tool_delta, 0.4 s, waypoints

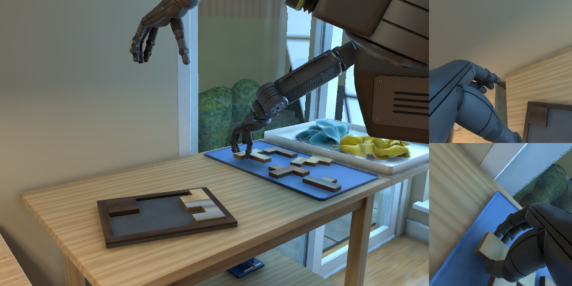R 86 361 1158, 0 100 0, -63 0 78, 26, tips 13 21 104, 20 59 105, 5 59 105, -8 34 50, -18 33 45. L -97 60 814, 0 100 0, 88 0 -47, 81, tips 13 10 103, 18 -89 104, 3 -90 105, -11 -90 102, -24 -88 86. Base. Camera 1204, 0 27 96, 100 -1 0

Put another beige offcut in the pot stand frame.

R594471470500500511485t502520494i499491497m500491496r500500498l500500499 L500500500 B500500500
